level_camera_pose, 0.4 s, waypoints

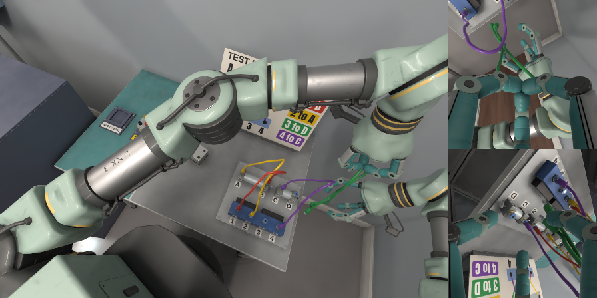R 391 589 143, -51 86 7, -85 -51 11, 65, tips 0 -41 147, 35 20 146, -34 20 146. L 340 383 173, 31 94 -12, 38 0 93, 2, tips 0 8 134, 8 -3 135, -8 -5 135. Base. Camera 765, 8 88 47, 100 -9 0
R598647286449586507415449511065t500500500i500500500m500500500 L585596293531594488538500593002t500500500i500500500m500500500 B500500500

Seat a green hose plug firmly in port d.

R598647286448585507415448511066m499500500 L584596294531594488538500593000t500493495i488505491m510507492
